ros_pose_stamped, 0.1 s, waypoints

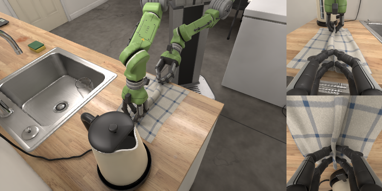R 688 -495 930, 16 -13 -98, 64 77 0, 0, tips 18 -6 147, 18 9 147, -18 7 149, -18 -8 148. L 516 -351 939, 70 -58 -42, -64 -77 0, 0, tips 18 3 147, 18 -6 148, -18 -7 148, -18 8 148. Camera 1114 -477 1511, -67 4 -74, 15 98 -9
right_pose: {position: {x: 0.6884, y: -0.4949, z: 0.9296}, orientation: {x: 0.338, y: 0.935, z: -0.035, w: 0.100}}
right_gripper: {position: 0.0000}
right_thumb: {thumb_x: 0.0184, thumb_y: -0.0065, thumb_z: 0.1467}
right_index: {index_x: 0.0184, index_y: 0.0090, index_z: 0.1470}
right_middle: {middle_x: -0.0184, middle_y: 0.0071, middle_z: 0.1485}
right_ring: {ring_x: -0.0184, ring_y: -0.0084, ring_z: 0.1481}
left_pose: {position: {x: 0.5156, y: -0.3512, z: 0.9389}, orientation: {x: 0.793, y: -0.285, z: 0.506, w: 0.183}}
left_gripper: {position: 0.0000}
left_thumb: {thumb_x: 0.0184, thumb_y: 0.0030, thumb_z: 0.1471}
left_index: {index_x: 0.0184, index_y: -0.0061, index_z: 0.1480}
left_middle: {middle_x: -0.0184, middle_y: -0.0074, middle_z: 0.1478}
left_ring: {ring_x: -0.0184, ring_y: 0.0083, ring_z: 0.1482}

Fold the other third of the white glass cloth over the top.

right_pose: {position: {x: 0.6874, y: -0.4952, z: 0.9237}, orientation: {x: 0.338, y: 0.935, z: -0.035, w: 0.098}}
right_gripper: {position: 0.0002}
right_thumb: {thumb_x: 0.0184, thumb_y: 0.0216, thumb_z: 0.1289}
right_index: {index_x: 0.0184, index_y: -0.0299, index_z: 0.1203}
right_middle: {middle_x: -0.0184, middle_y: -0.0345, middle_z: 0.1180}
right_ring: {ring_x: -0.0184, ring_y: 0.0332, ring_z: 0.1186}
left_pose: {position: {x: 0.5161, y: -0.3517, z: 0.9354}, orientation: {x: 0.794, y: -0.286, z: 0.504, w: 0.183}}
left_thumb: {thumb_x: 0.0184, thumb_y: -0.0250, thumb_z: 0.1288}
left_index: {index_x: 0.0184, index_y: 0.0355, index_z: 0.1183}
left_middle: {middle_x: -0.0184, middle_y: 0.0332, middle_z: 0.1192}
left_ring: {ring_x: -0.0184, ring_y: -0.0336, ring_z: 0.1186}
